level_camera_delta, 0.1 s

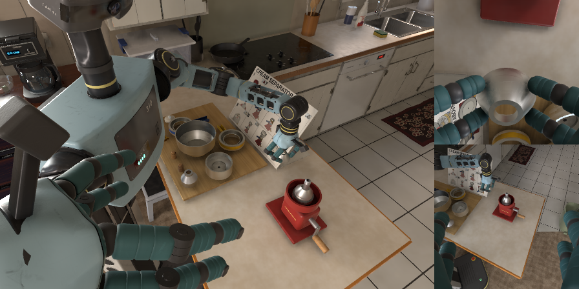R -49 203 131, 55 53 65, 78 -4 -63, 112, tips 19 -66 131, 19 66 131, -19 66 131, -19 -66 131. L 235 696 660, 0 100 0, -86 0 -52, 35, tips 19 25 110, 19 -26 111, -19 -26 111, -19 26 111. Base. Camera 864, 0 69 72, 100 0 0

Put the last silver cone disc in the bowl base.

R500500500500500500500 L527462469501497499485t500485491i500523484m500522486r500478486 B500500500
